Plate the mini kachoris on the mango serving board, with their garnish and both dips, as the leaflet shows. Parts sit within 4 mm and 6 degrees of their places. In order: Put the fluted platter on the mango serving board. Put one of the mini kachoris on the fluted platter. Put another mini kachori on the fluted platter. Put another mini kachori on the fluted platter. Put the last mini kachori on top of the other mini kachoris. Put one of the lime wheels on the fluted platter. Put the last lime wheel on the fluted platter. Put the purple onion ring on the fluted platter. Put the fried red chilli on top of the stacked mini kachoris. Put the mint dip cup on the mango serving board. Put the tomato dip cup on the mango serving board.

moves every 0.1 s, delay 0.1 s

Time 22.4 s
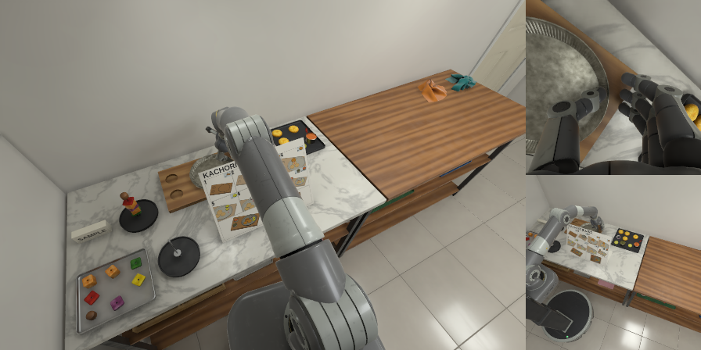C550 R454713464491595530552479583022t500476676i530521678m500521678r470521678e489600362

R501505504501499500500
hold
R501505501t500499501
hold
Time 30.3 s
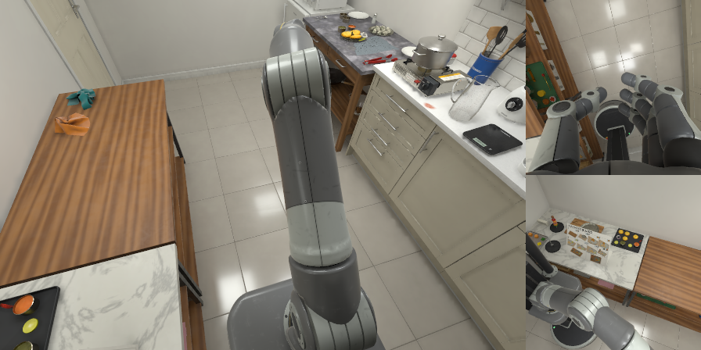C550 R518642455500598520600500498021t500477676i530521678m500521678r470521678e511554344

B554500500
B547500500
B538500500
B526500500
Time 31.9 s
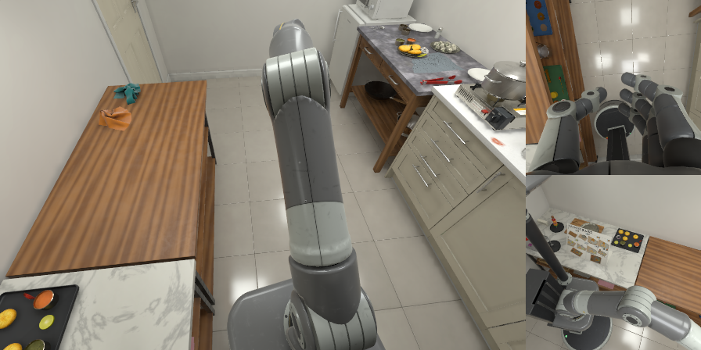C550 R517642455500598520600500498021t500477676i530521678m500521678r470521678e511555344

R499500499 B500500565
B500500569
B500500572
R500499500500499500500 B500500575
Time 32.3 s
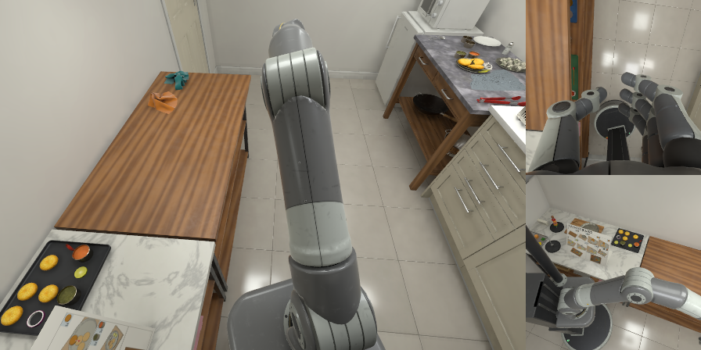C550 R517642455500598520600500498021t500477676i530521678m500521678r470521678e511554344

B500500578
R500500500 B500500580
B500500582
B500500583
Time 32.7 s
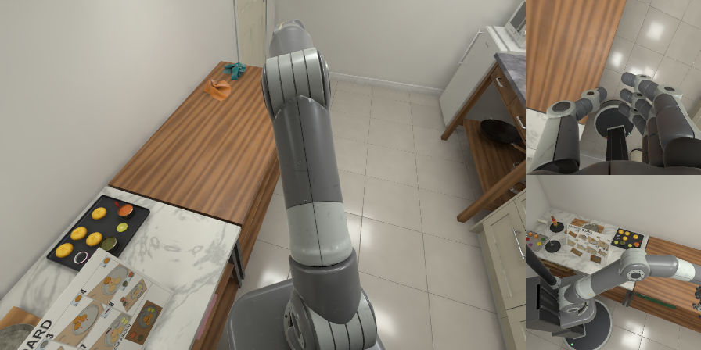C550 R517642455500598520600500498021t500477676i530521678m500521678r470521678e511555344

B500500583
B500500582
B500500582
B500500581
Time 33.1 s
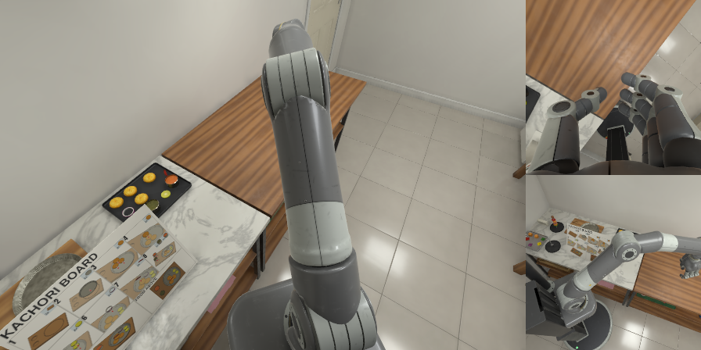C550 R517642455500598520600500498021t500477676i530521678m500521678r470521678e511555345

B500500579
B500500576
B500500573
B500500570
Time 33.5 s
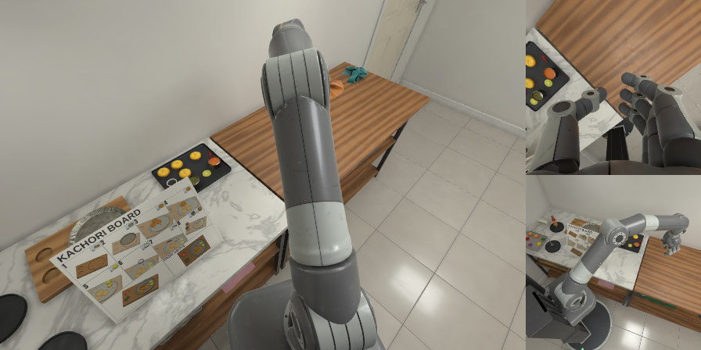C550 R517642455500598520600500498021t500477676i530521678m500521678r470521678e511555345

B500500566
B500500562
B500500557
R501500500 B500500553
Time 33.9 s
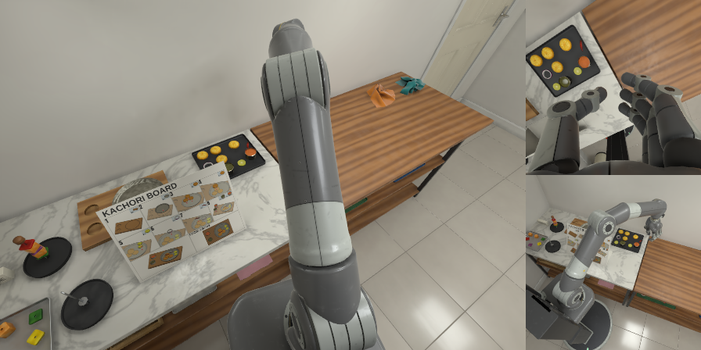C550 R517642455500598520600500498021t500477676i530521678m500521678r470521678e511555345

B500500547
B500500540
R501500500 B500500534
B500500529
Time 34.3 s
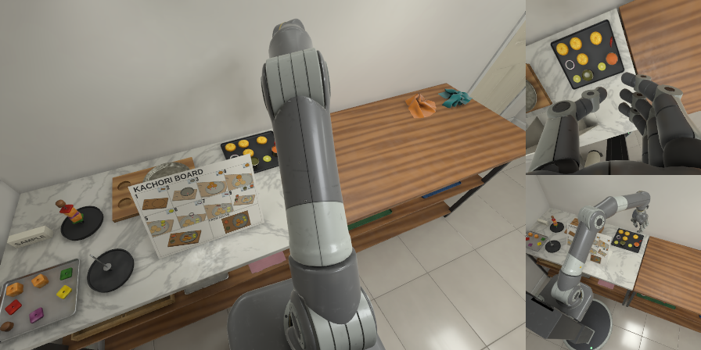C550 R517642455500598520600500498021t500477676i530521678m500521678r470521678e511555345

R501500500 B500500523
B500500515
R502500500500501500500 B500500508
B503500503
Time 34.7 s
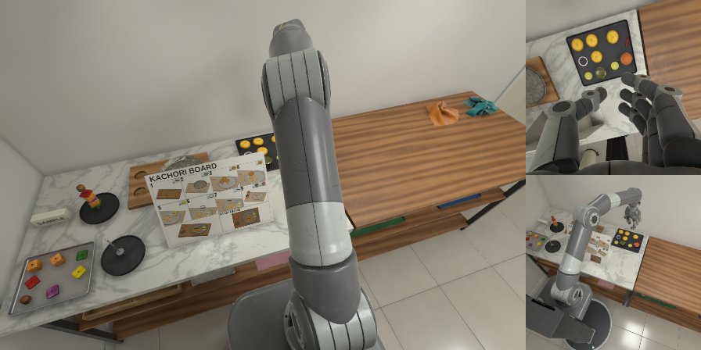C550 R517642455500598520600500498021t500477676i530521678m500521678r470521678e511555345

B512500500
B522500499
B525500499
B517500499
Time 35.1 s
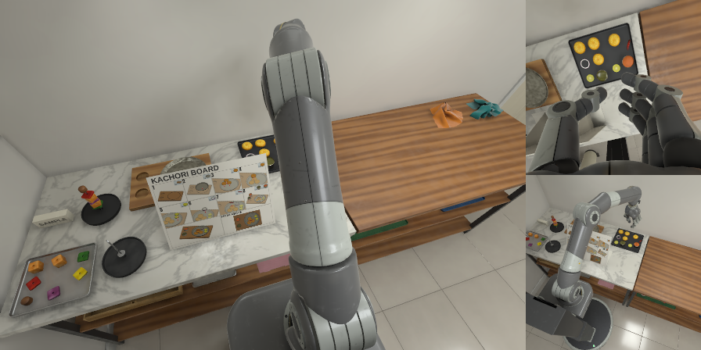C550 R518641455501598520600500498021t500477676i530521678m500521678r470521678e511554345

R501498498
hold
hold
hold
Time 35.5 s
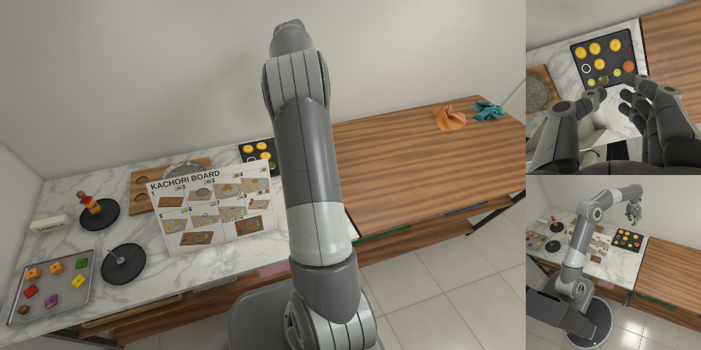C550 R518641455501598520600500498021t500477676i530521678m500521678r470521678e511555345

hold
hold
hold
hold
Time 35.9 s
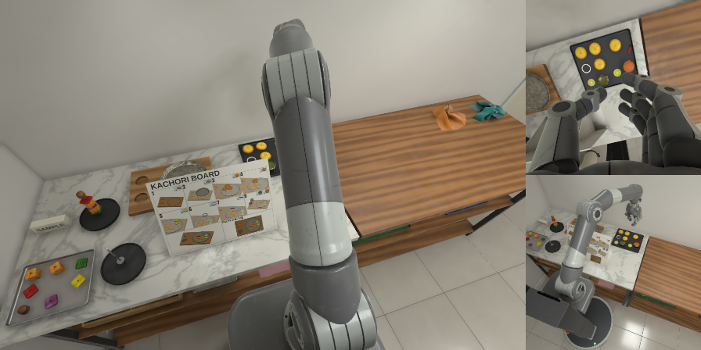C550 R518642455501598520600500498021t500477676i530521678m500521678r470521678e511555345

hold
R500502500
R500508500e500509500
R500517500e500518500
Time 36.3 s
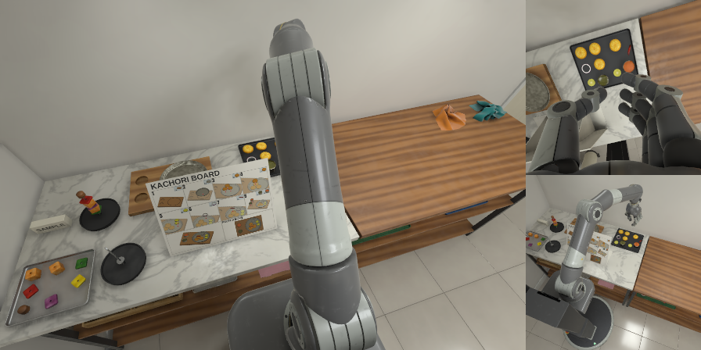C550 R518642455501598520600500498021t500477676i530521678m500521678r470521678e511555345

R500524500e500522500
R500525500e500521500
R500523500e500521500
R500521500e500521500
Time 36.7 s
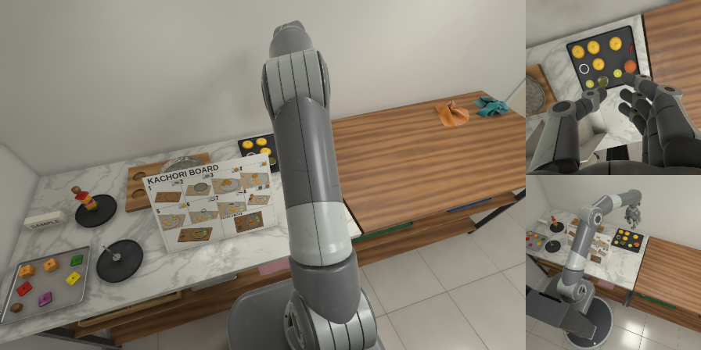C550 R518643455501598520600500498021t500477676i530521678m500521678r470521678e511555345

R500520500e500520500
R500515499e500518499
R500508499e500514498
hold
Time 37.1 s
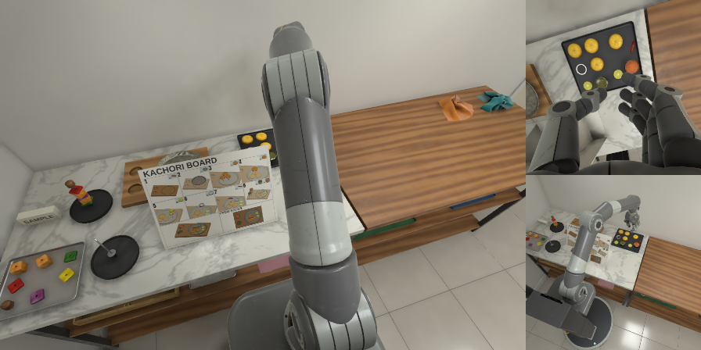C550 R518643455501598520600500498021t500477676i530521678m500521678r470521678e511555345

hold
hold
hold
hold
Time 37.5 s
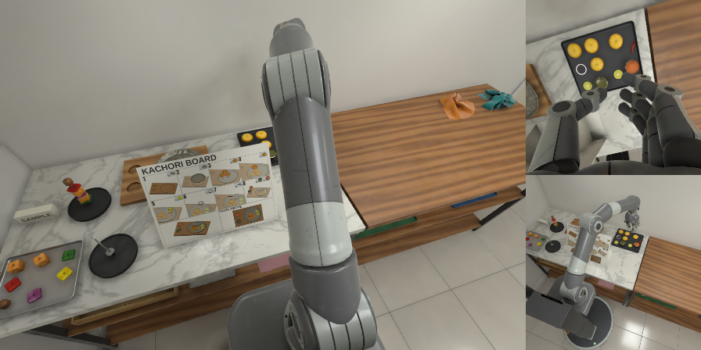C550 R518641455501598520600500498021t500477676i530521678m500521678r470521678e511554344

Rt500495503i500508502m500505502r500508503
Rt500476507i500532505m500524506r500530507
Rt500454506i500568499m500548504r500573497
Rt500440498i500588479m500558498r500580485
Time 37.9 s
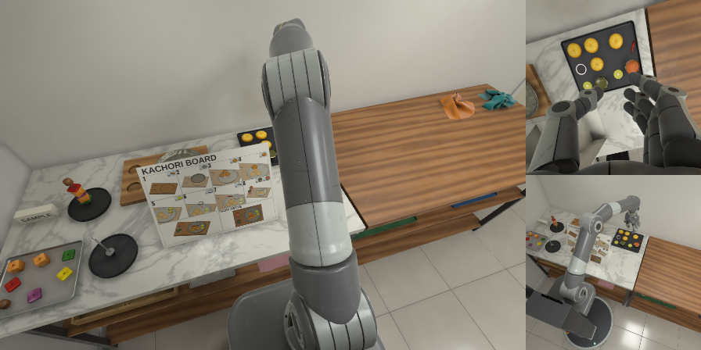C550 R518641455501598520600500498049t500464681i530542683m500536683r470541684e511554344

Rt500453495i500568474m500545494r500567474
Rt500473494r500535480
Rt500485495i500514490r500518487
Rt500493497
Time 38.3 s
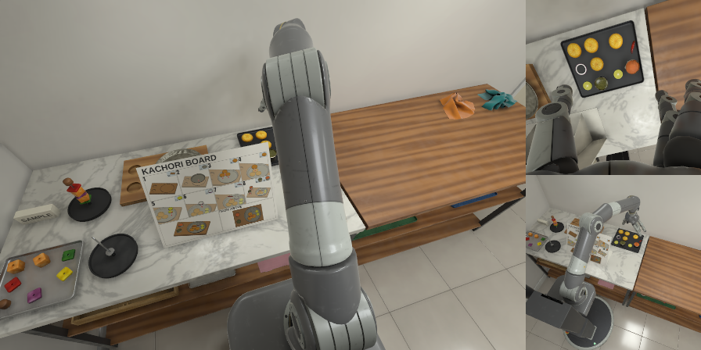C550 R518641455501598520600500498152t500413678i530621660m500589679r470619661e511554344

Rt500498498i500502498m500500499
R501502504t500509499m500491499
R501506509t500511499m500489499
R501516515501500500500t500510499m500489499
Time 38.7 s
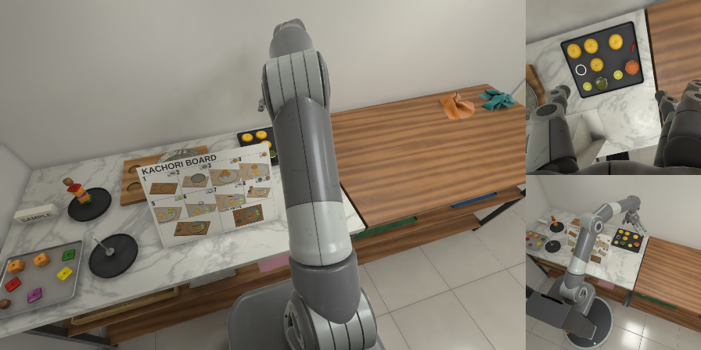C550 R518642456501598520600500498146t500414677i530622660m500583678r470625657e511555345

R502526520503500500500t500509499m500488500
R502535526504499500500t500508500m500487500
R502542530504499500500t500507500m500487500
R503548533505500501500t500506500m500488500
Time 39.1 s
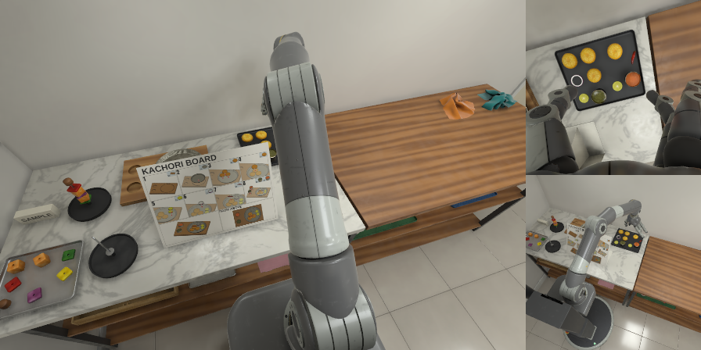C550 R519655466501597523600500499120t500425676i530621660m500568678r470625657e512564353

R503550535506500501500t500507499m500487500
R503549533506499500500t500508499m500487500
R502547531506499500500t500509500m500488500
R502541527506500501500t500509500m500495500
